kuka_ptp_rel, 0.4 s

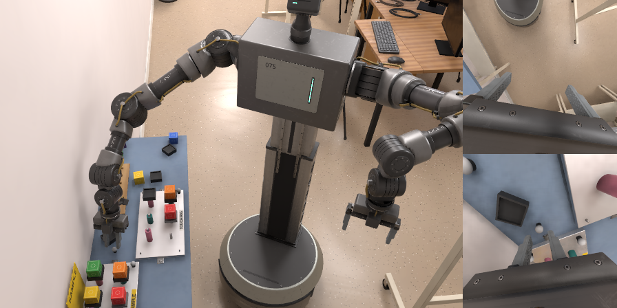R joints 59 43 -89 53 -43 -4 83, 610 -454 48, 29 7 -95, -24 97 0, 32. L joints 121 48 -125 117 -71 13 155, 465 351 371, 0 0 -100, 0 100 0, 110. Torso joints 930. Base. Camera 1271 253 1359, -67 -26 -70, -38 93 2

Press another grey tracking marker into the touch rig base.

R: PTP_REL {A1 -1.72, A2 -3.59, A3 -0.62, A4 -6.97, A5 1.83, A6 2.26, A7 -2.22}
L: PTP_REL {A1 0.04, A2 0.03, A3 0.02, A4 0.16, A5 -0.01, A6 -0.04, A7 0.13}
